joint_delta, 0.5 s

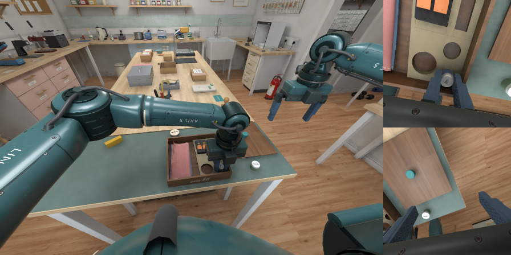R joints 115 72 -102 100 -81 100 -142, 425 -401 164, 0 -1 -100, -19 -98 1, 110. L joints 93 -12 -99 82 -85 81 -87, 350 -151 37, -1 0 -100, -1 -100 0, 20. Torso joints 382. Base. Camera 113 -13 438, 75 -12 -66, -16 -99 0

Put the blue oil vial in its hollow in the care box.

L494501494501495494500480 B500500500
